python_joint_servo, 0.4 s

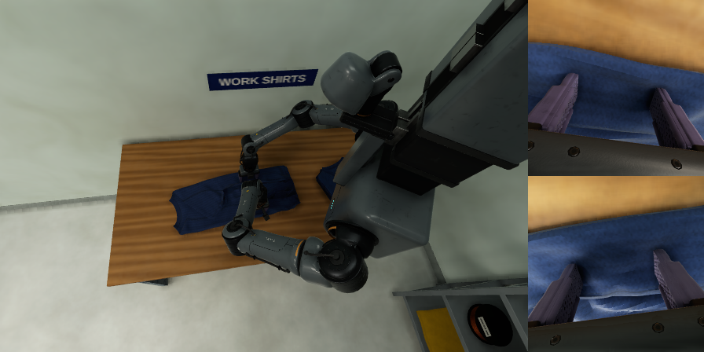R joints 50 21 -89 62 -58 -25 -5, 462 -150 23, 1 0 -100, -78 -62 -1, 79. L joints 56 5 -111 73 -57 -26 105, 341 0 23, 0 0 -100, 78 62 0, 80. Torso joints 612. Base. Camera 230 407 1271, 11 -43 -89, -91 -40 8
right.servo_j([0.881, 0.372, -1.548, 1.085, -1.020, -0.440, -0.091])
right.gripper.move(0.079)
left.servo_j([0.974, 0.093, -1.940, 1.281, -0.987, -0.450, 1.837])
left.gripper.move(0.080)
torso.move(0.612)
base.move(0.000, 0.000, 0.000)

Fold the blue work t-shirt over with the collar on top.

right.servo_j([0.876, 0.367, -1.547, 1.100, -1.024, -0.453, -0.076])
left.servo_j([0.974, 0.081, -1.936, 1.262, -0.988, -0.444, 1.832])
